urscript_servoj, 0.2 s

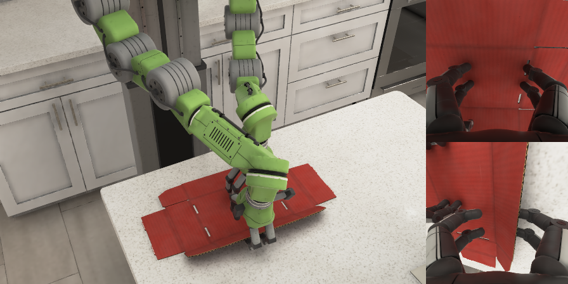R joints -16 44 36 5 49 -125 62, 575 -37 30, -28 0 -96, 96 -3 -28, 47, tips 19 -30 130, 18 33 132, -18 33 132, -18 -30 131. L joints -23 -8 49 72 60 -147 -10, 462 37 17, 1 -1 -100, 3 100 -1, 90, tips 18 53 146, 18 -53 146, -18 -53 146, -18 54 146. Torso joints 779. Base. Camera 1230 -398 923, -71 30 -64, 41 91 -3
servoj([-0.2745, 0.7696, 0.6201, 0.0879, 0.8512, -2.1866, 1.0755]) # right
rq_move(160) # right
set_thumb([0.019, -0.030, 0.130]) # right
set_index([0.018, 0.033, 0.132]) # right
set_middle([-0.018, 0.033, 0.132]) # right
set_ring([-0.018, -0.030, 0.131]) # right
servoj([-0.3945, -0.1315, 0.8511, 1.2532, 1.0402, -2.5649, -0.1724]) # left
rq_move(73) # left
set_thumb([0.018, 0.053, 0.146]) # left
set_index([0.018, -0.053, 0.146]) # left
set_middle([-0.018, -0.053, 0.146]) # left
set_ring([-0.018, 0.054, 0.146]) # left
set_torso([0.779])
set_base([0.000, 0.000, 0.0000])

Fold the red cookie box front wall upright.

servoj([-0.2731, 0.7858, 0.6038, 0.1138, 0.9575, -2.3246, 1.1690]) # right
rq_move(168) # right
set_thumb([0.019, -0.030, 0.131]) # right
set_index([0.018, 0.028, 0.130]) # right
set_middle([-0.018, 0.028, 0.130]) # right
servoj([-0.3947, -0.1201, 0.8085, 1.2394, 0.9957, -2.5103, -0.2159]) # left
rq_move(72) # left
set_index([0.018, -0.053, 0.147]) # left
set_middle([-0.018, -0.053, 0.147]) # left
set_ring([-0.018, 0.053, 0.147]) # left
set_torso([0.781])
set_base([0.000, 0.000, -0.0001])
